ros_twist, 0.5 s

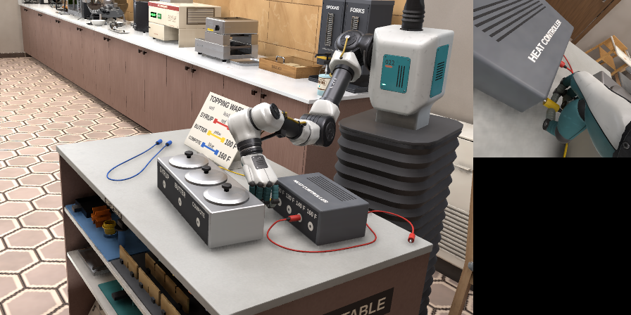R 599 -76 28, -2 1 -100, 41 91 0, 3, tips 18 33 106, 19 58 107, 6 45 64, -10 42 57, -21 41 52. Base. Camera 1627 674 600, -73 -60 -33, -65 76 5

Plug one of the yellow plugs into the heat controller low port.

twist: {linear: {x: 0.005, y: 0.014, z: -0.001}, angular: {x: 0.00, y: 0.00, z: 0.00}}
gripper: {position: 0.000}
thumb: {thumb_x: 0.000, thumb_y: 0.000, thumb_z: 0.000}
index: {index_x: 0.000, index_y: 0.000, index_z: 0.000}
middle: {middle_x: 0.000, middle_y: 0.000, middle_z: 0.000}
ring: {ring_x: 0.000, ring_y: 0.000, ring_z: 0.000}
little: {little_x: 0.000, little_y: 0.000, little_z: 0.000}
cmd_vel: {linear: {x: 0.000, y: 0.000}, angular: {z: 0.000}}
